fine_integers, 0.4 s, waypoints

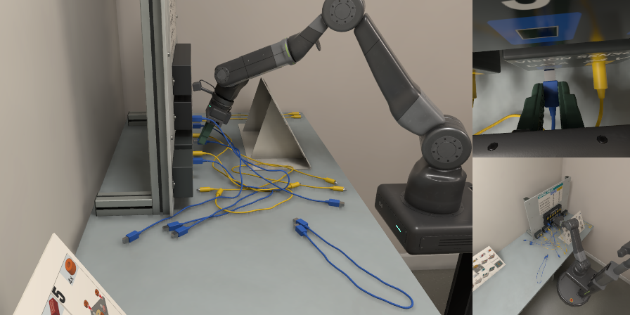R 689 -276 76, 44 0 -90, 0 -100 0, 15. Base. Camera 713 1087 613, -9 -91 -40, -100 9 2
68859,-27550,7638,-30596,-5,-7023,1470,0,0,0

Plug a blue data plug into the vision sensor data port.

70470,-27490,7638,-30596,-4,-7021,0,-1,5,0
